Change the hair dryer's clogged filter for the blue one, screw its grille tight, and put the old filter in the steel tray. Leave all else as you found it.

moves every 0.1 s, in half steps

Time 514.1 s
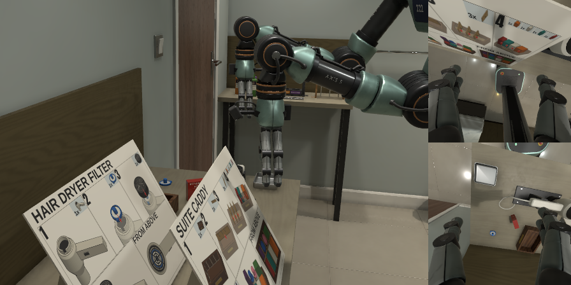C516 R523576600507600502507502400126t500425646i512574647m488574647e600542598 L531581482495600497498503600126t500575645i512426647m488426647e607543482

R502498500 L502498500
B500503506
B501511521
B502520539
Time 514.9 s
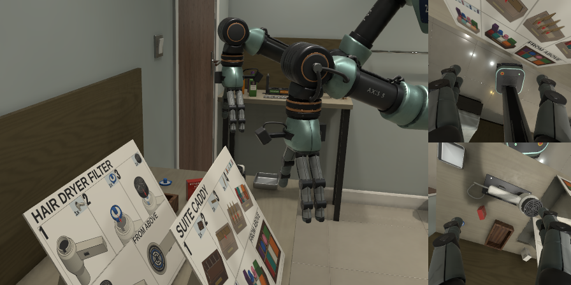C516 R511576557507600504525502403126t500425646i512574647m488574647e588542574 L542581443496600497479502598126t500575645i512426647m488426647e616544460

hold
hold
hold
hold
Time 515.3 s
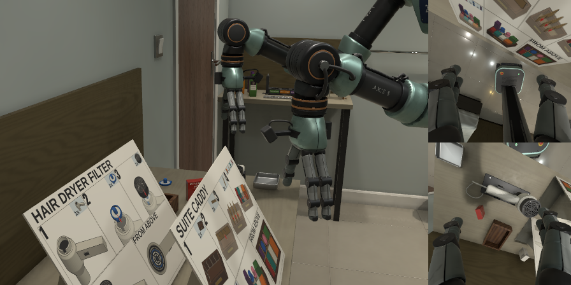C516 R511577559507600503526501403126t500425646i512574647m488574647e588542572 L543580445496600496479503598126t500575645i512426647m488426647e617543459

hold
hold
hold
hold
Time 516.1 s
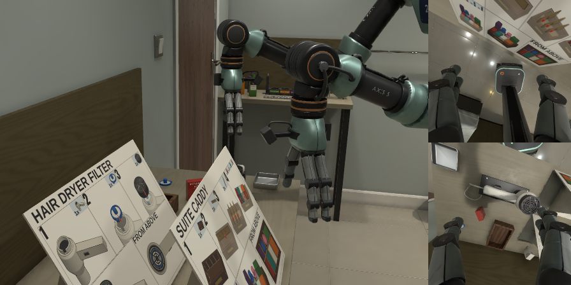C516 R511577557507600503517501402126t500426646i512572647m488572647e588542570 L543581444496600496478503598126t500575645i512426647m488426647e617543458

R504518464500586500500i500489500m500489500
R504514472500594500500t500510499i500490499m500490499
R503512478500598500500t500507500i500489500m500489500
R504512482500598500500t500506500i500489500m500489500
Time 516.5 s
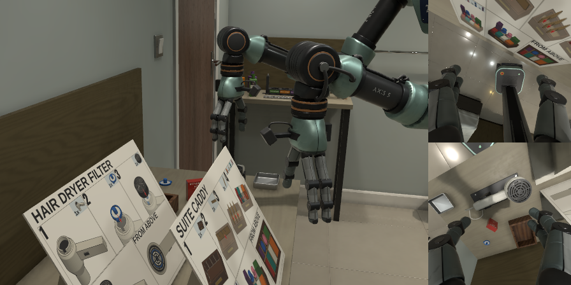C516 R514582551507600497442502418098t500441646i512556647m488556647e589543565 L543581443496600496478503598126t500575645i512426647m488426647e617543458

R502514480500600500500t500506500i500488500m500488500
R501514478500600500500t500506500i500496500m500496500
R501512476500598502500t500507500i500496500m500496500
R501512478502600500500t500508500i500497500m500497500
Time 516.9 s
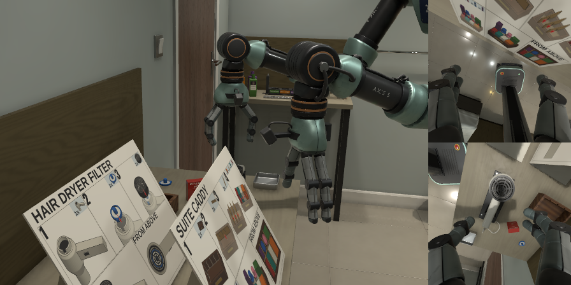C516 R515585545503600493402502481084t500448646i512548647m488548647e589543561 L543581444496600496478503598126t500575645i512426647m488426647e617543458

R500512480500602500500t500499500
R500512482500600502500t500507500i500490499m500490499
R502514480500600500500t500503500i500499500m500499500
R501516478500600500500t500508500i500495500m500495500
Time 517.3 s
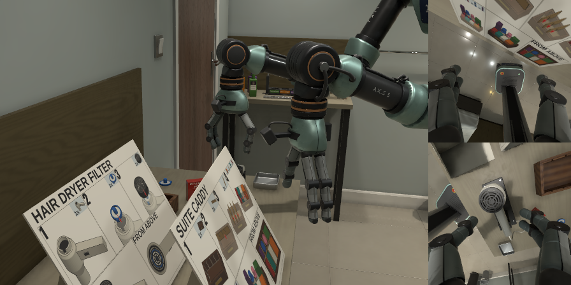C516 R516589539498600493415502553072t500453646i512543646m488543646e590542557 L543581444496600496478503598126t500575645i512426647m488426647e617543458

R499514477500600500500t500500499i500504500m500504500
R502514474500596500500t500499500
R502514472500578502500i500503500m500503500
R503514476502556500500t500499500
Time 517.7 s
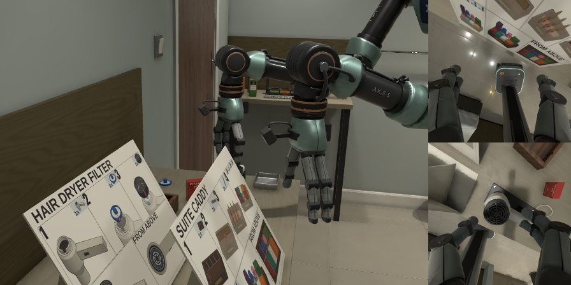C516 R515592531494600496464502593075t500453646i512545646m488545646e590542553 L543581443496600496478503598126t500575645i512426647m488426647e617543458

R503508484500530500500
R503502495
hold
hold
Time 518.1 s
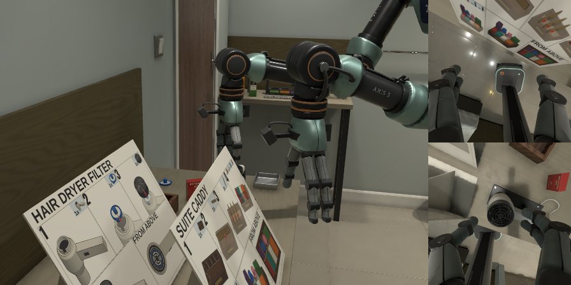C516 R515593530494600496472502596075t500453645i512545647m488545647e590541551 L543581444496600496478503598126t500575645i512426647m488426647e617543458

hold
hold
R504496501
hold
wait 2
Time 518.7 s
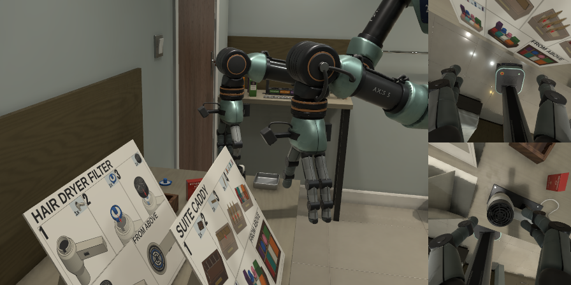C516 R515593530494600496472502596075t500453645i512545647m488545647e590542552 L543581443496600496478503598126t500575645i512426647m488426647e617543458

R504514501
R506530501
R508534502
R506528501
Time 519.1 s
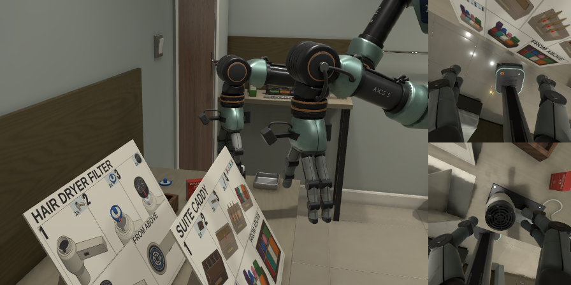C516 R516598530494600496472502596075t500453645i512545647m488545647e591542552 L543581443496600496478503598126t500575645i512426647m488426647e617543458

R506522501
R506516501
R504508499
hold
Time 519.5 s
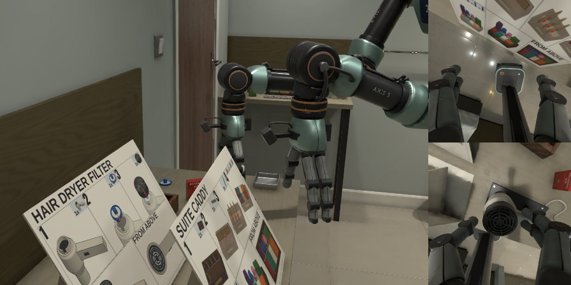C516 R517602530494600496472502596075t500453645i512545647m488545647e592543552 L543581444496600496478503598126t500575645i512426647m488426647e617543458

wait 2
Rt500505500i500495500m500495500
hold
R504498501t500505500i500495500m500495500
Rt500505500i500495500m500495500
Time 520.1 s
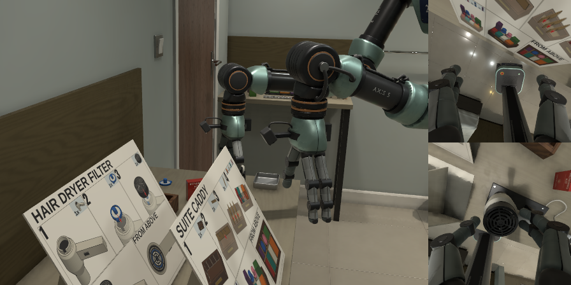C516 R517602530494600496472502596067t500457645i512541647m488541647e592543552 L543581444496600496478503598126t500575645i512426647m488426647e617543458

Rt500505500i500495500m500495500
Rt500505500i500495500m500495500
Rt500505500i500495500m500495500
Rt500505500i500495500m500495500
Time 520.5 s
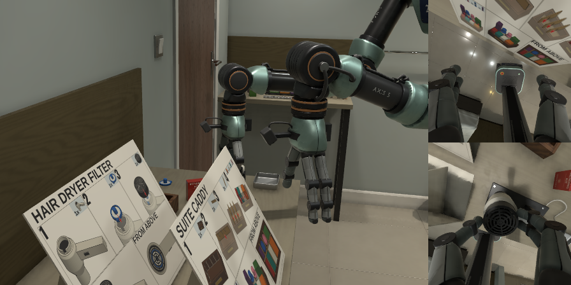C516 R517602530494600496472502596056t500463646i512536647m488536647e592543552 L543581444496600496478503598126t500575645i512426647m488426647e617543458

Rt500505500i500495500m500495500
Rt500501500i500499500m500499500
Rt500509498i500493499m500494499
R502498500t500518495i500487497m500487497
Rt500525492i500481495m500481495
Rt500524493
R502496500502496500500t500524493i500480496m500480496
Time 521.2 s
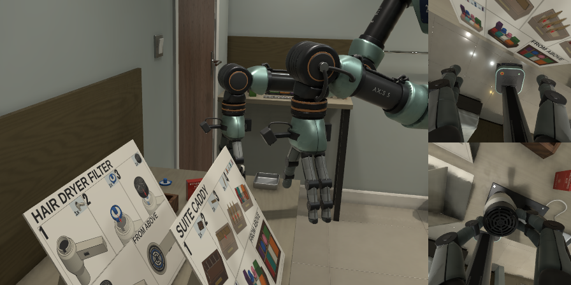C516 R517603530494600496471502596049t500467645i512533646m488533646e592543552 L543581443496600496478503598126t500575645i512426647m488426647e617543458

R502496500502488500500
R502496500500474502500i500481496
R502496502500458502500
R502496502500436500500
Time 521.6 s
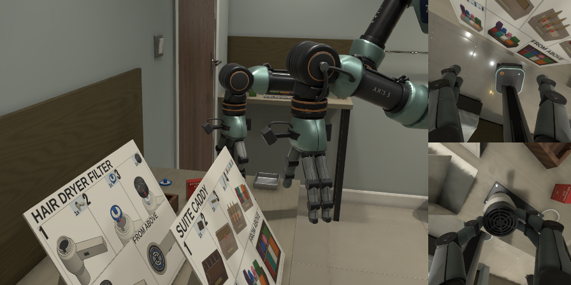C516 R517602531494600495449501586049t500467645i512533646m488533646e592543552 L543581444496600496478503598126t500575645i512426647m488426647e617543458

R502496500500410500500
R502496500500394500500
R502496500500392500500
R502496500500392500500
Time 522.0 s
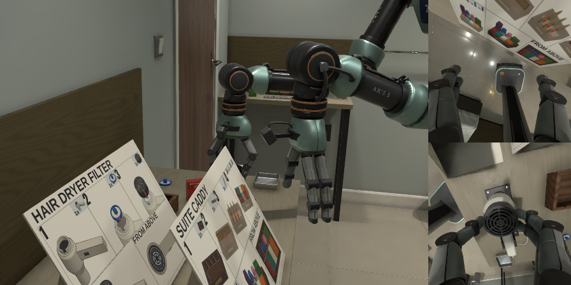C516 R517602533499600493407501536049t500467645i512533646m488533647e592543552 L543581444496600496478503598126t500575645i512426647m488426647e617543458

R502496500500390500500
R502496500500390500500
R502496500500392500500
R502496500500392500500
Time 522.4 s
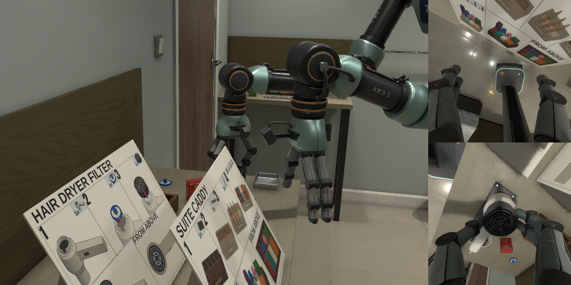C516 R516602535505600495416501446049t500467645i512533646m488533647e592543552 L543581444496600496478503598126t500575645i512426647m488426647e617543458

R502496500500392500500
R502496500500392500500
R500496500500390500500
R500496500500392500500
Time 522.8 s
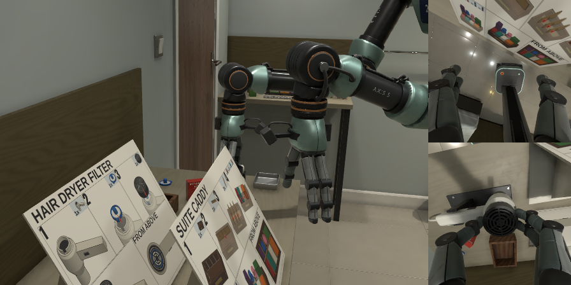C516 R513602536507600500483501402049t500467645i512533646m488533647e592543553 L543581444496600496478503598126t500575645i512426647m488426647e617543458

R502494500500392500500
R502494500500392500500
R500496498500392500500
R500496498500392500500
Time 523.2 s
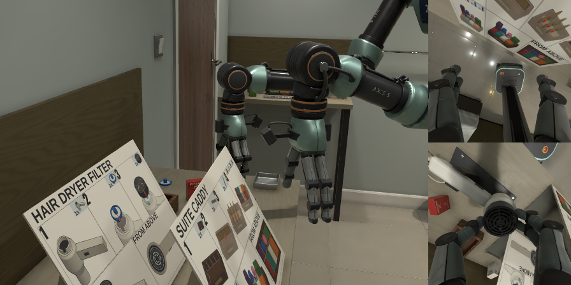C516 R511602534505600505560501420049t500467645i512533646m488533647e591543553 L543581444496600496478503598126t500575645i512426647m488426647e617543458

R502496498500392500500
R502496498502390500500
R500496498502390500500
R500496500500414500500
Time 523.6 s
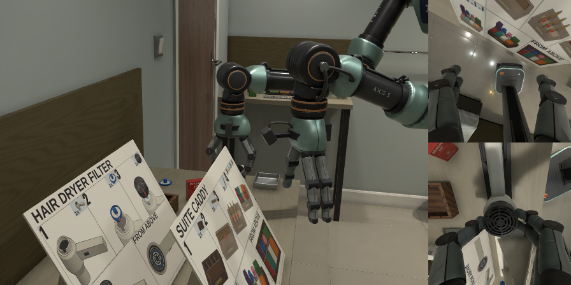C516 R511602531501600508598501480049t500467645i512533646m488533647e591542552 L543581444496600496478503598126t500575645i512426647m488426647e617543458

R502496500500460500500
R502496500500490502500
hold
hold
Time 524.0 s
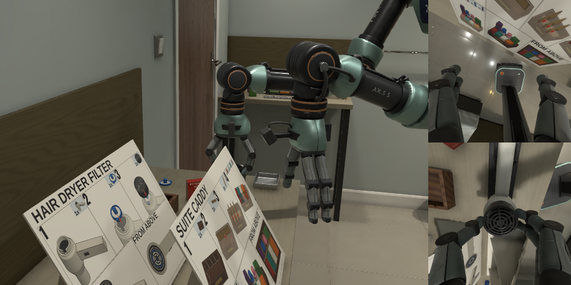C516 R511602531499600507600501498049t500467645i512533646m488533647e591542552 L543581444496600496478503598126t500575645i512426647m488426647e617543458

hold
hold
R502494500
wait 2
Rt500518496i500485497m500485497
R504494501500502500500t500506499i500495499m500495499
Rt500499500i500501500m500501500
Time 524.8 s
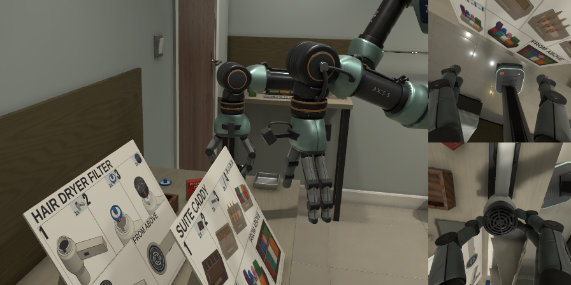C516 R511602531499600507600501497051t500466645i512533647m488533647e591542552 L543581444496600496478503598126t500575645i512426647m488426647e617543458

R502496500500502500500t500498500i500502500m500502500
R502496500500504500500t500497500i500503500m500503500
R504496501500514500500t500497500i500504500m500504500
R504498501500550500500t500492500i500509500m500508500
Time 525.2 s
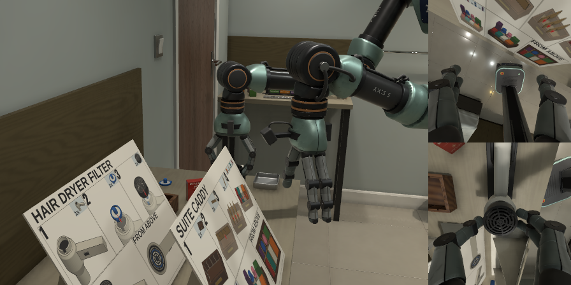C516 R511601531499600507600501491056t500463645i512536647m488536647e591542552 L543581444496600496478503598126t500575645i512426647m488426647e617543458

R504500501500586500500i500507500
R502500500500604500500m500505500
R502498500500604500500
R503498503500606500500
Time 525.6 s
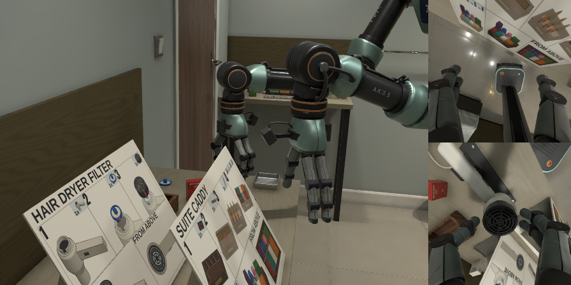C516 R511601534505600505562501421069t500456645i512543647m488543647e591542553 L543581444496600496478503598126t500575645i512426647m488426647e617543458

R503498503500608500500
R504498501500604500500
R504498499500604500500
R504498499500604500500
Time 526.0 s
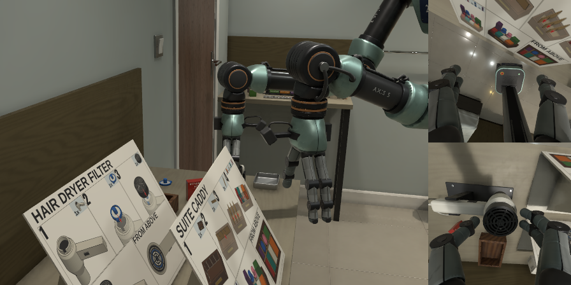C516 R513602536507600500488501401070t500456645i512543647m488543647e591543553 L543581444496600496478503598126t500575645i512426647m488426647e617543458

R504498499500604500500
R504498499500608500500
R504498501500608500500
R502496500500604500500
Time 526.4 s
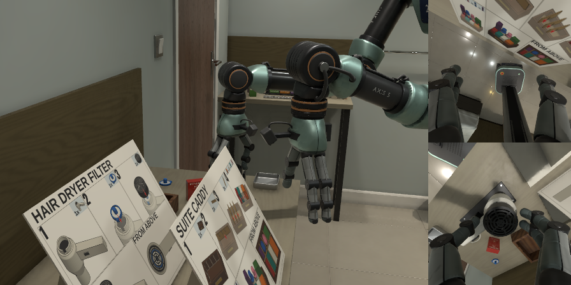C516 R515602536506600495420502440070t500456645i512543647m488543647e592543553 L543581443496600496478503598126t500575645i512426647m488426647e617543458

R502496498500606500500
R502498498500606500500
R502500498500608500500
R502498498500606500500
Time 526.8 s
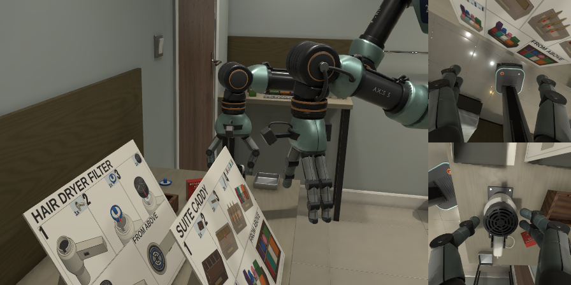C516 R517602534501600493401502516070t500456645i512543647m488543647e592543552 L543581443496600496478503598126t500575645i512426647m488426647e617543458

R502496498500604502500
R502498500500606502500
R502500500500608500500
R502498500500608500500
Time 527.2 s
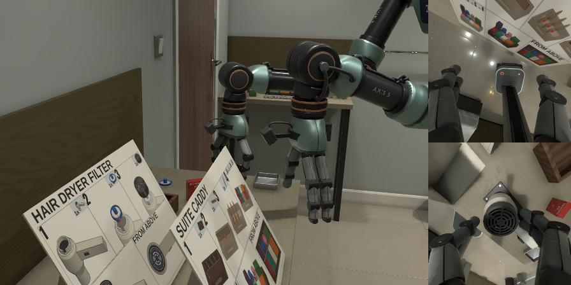C516 R517602531495600495443502582070t500456645i512543647m488543647e592543552 L543581444496600496478503598126t500575645i512426647m488426647e617543458

R500496500500598500500
R502498500500562500500
R502498500500522500500
hold
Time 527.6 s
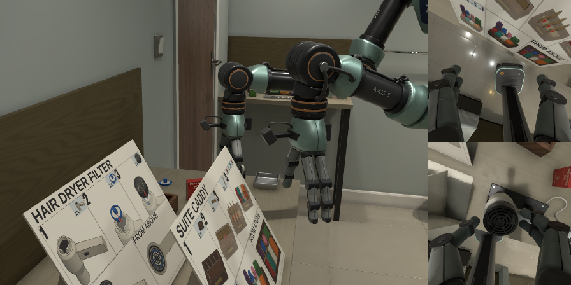C516 R516602530493600497477502597070t500456645i512543647m488543647e592543552 L543581444496600496478503598126t500575645i512426647m488426647e617543458

R502498500500500500500
Rt500505500i500496500m500496500
Ri500495500m500495500
Rt500505500i500495500
R502496500500498500500t500505500i500495500m500495500
Rt500505500i500495500m500495500
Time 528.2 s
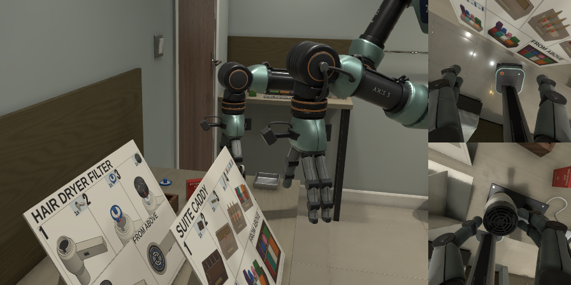C516 R516602530493600497477502597061t500461645i512538647m488539647e592543552 L543581444496600496478503598126t500575645i512426647m488426647e617543458

R502496498500494500500t500505500i500495500m500495500
R502498498500484500500t500505500i500495500m500495500
R502498500500450500500t500505500i500500499m500495500
R504498501500414500500i500496499m500496499
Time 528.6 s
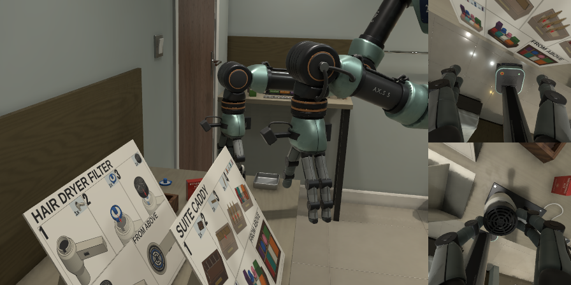C516 R517601531494600496458502591052t500466645i512535647m488534647e591543552 L543581444496600496478503598126t500575645i512426647m488426647e617543458

R504498501500400500500t500513497i500489498m500490498
R504498501500396500500t500522494i500482497m500483496
R504498501500394502500t500524493i500480496m500481496
R504498501500394502500t500524492i500480495m500480495
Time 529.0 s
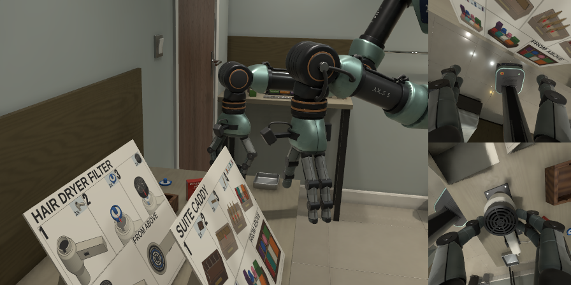C516 R517601533499600493407501536049t500468645i512534646m488533646e592543552 L543581444496600496478503598126t500575645i512426647m488426647e617543458

R502498500500392500500
R502498502500392500500i500480496
R502496500500394500500t500524493
R502496500500392500500
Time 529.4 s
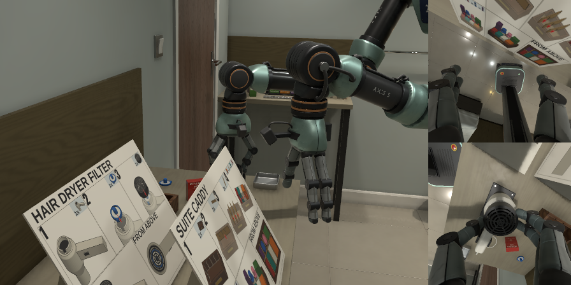C516 R516601535504600494410501457049t500468645i512534646m488533646e592543553 L543581444496600496478503598126t500575645i512426647m488426647e617543458

R500496500500394500500
R500498500500394500500
R502498500500394500500
R502496498500396500500
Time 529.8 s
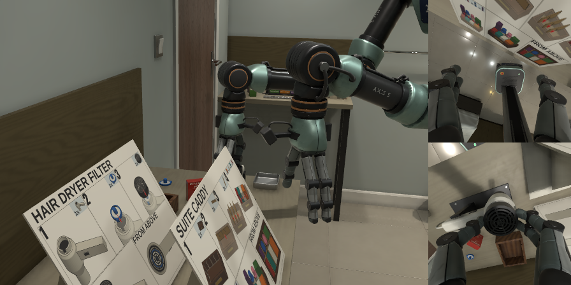C516 R513601536507600499467501405049t500468645i512534646m488533646e592543553 L543581444496600496478503598126t500575645i512426647m488426647e617543458

R500496498500394500500
R500498500500396500500
R502498500500392500500
R502498500500394500500
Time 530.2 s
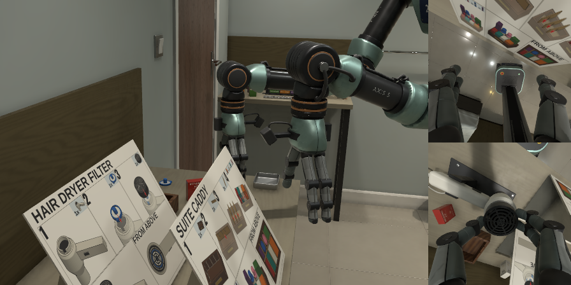C516 R511601534506600504545501411049t500468645i512534646m488533646e591542553 L543581444496600496478503598126t500575645i512426647m488426647e617543458

R502498498500394500500
R502498498500394502500
R502498500500394502500
R502496500500402500500
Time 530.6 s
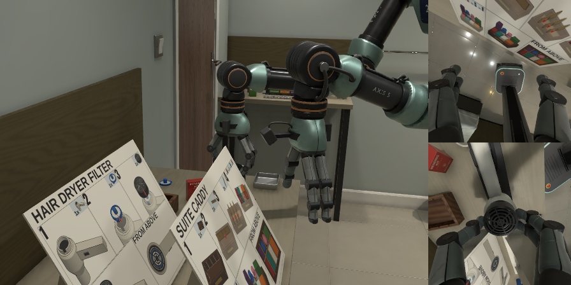C516 R511601532501600507596501471049t500468645i512534646m488533646e591542553 L543581443496600496478503598126t500575645i512426647m488426647e617543458

R502498500500440500500
R502498500500478500500
hold
hold
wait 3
